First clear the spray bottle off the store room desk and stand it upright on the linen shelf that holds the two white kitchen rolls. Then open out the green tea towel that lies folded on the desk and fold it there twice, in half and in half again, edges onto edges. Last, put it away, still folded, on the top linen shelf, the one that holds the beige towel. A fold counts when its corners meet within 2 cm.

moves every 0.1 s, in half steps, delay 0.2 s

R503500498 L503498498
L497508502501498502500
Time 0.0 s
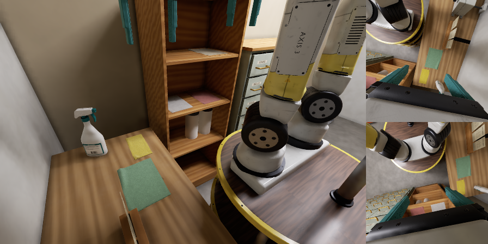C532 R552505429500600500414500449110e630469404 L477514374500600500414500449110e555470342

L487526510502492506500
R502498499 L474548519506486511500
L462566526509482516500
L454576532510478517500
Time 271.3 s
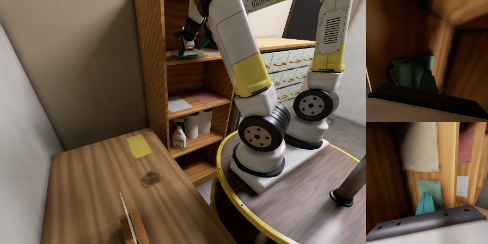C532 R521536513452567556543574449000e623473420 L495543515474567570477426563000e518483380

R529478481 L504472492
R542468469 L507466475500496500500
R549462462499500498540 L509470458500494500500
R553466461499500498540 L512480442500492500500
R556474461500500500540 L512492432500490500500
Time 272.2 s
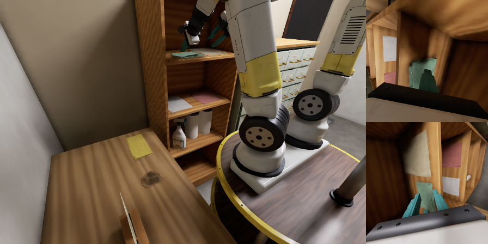C532 R541526499452567556544574449057e640470399 L498537497467567567471425560000e533473364

R567494453500500500524 L500528493497498500500
R564494455 L502518496
R551496465 L503506498500500500500
R537498475
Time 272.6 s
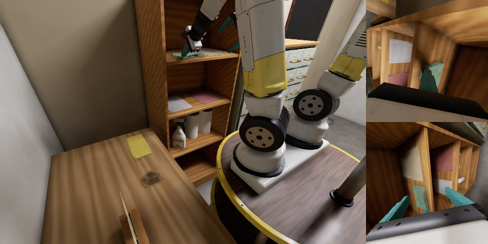C532 R556524489452567557543574449110e651472385 L499543493466567566469426560000e533473364

R520498487
L500500497
hold
hold
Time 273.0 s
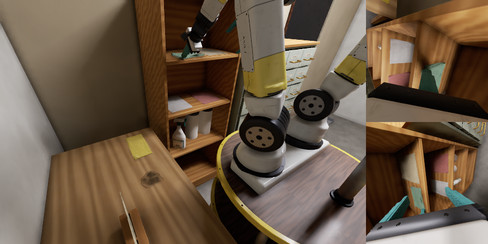C532 R563524485452567556543574449110e654473381 L499543493466567566469426560000e533473364

L502480496
L502462493
L509450481
L514446462502500499540
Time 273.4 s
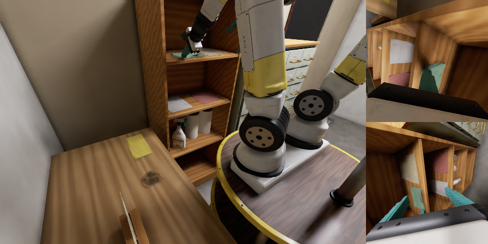C532 R562524485452567556544574449110e654473381 L499540493466567566469426560000e535473363

L523450443502500499540
L529460429500500500540
L531468420500500500540
L533474416500500500540
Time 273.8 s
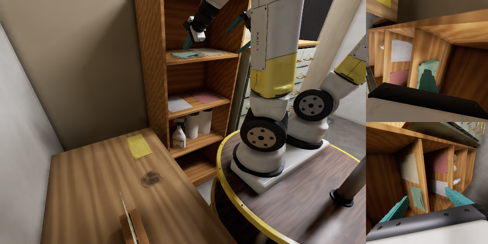C532 R562524485452567556544574449110e654473381 L503530483466567566469425559011e550469352

L536480414500500500540
L537486415497500500540
L529492431497500500530
L520496453
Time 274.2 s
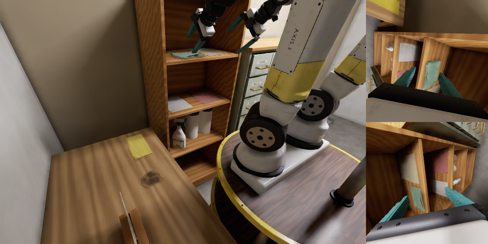C532 R562524485452567556544574449110e654473381 L510525465465566567469425558090e569471337

L508500474
L503498490
hold
hold
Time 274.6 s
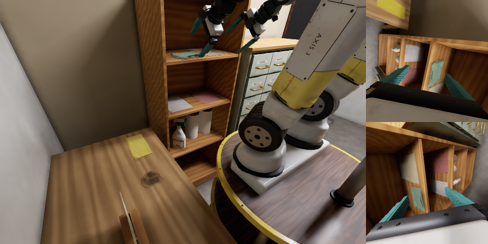C532 R562524485452567556544574449110e654473382 L513524457466567566469425559110e573472331

hold
hold
hold
hold
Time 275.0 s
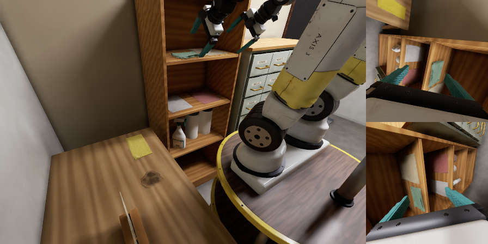C532 R562524485452567556544574449110e654473381 L514524457466567566469426559110e573472331

hold
hold
hold
hold
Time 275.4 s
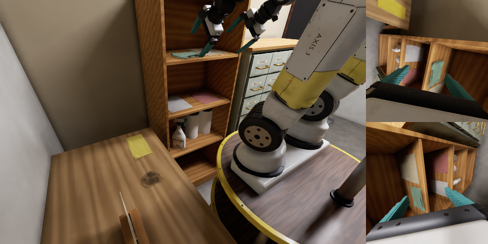C532 R562524485452567556544574449110e654473381 L514524457466567566469426559110e573472331

done
